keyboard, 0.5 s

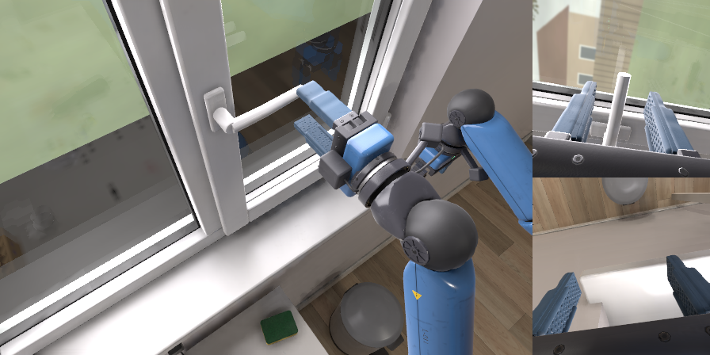R 364 696 450, 0 100 0, -82 0 -57, 94. L 52 351 338, -56 0 83, 0 100 0, 53. Camera 1840, -1 84 54, 100 1 0

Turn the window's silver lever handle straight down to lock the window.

L> a20 w28 x51
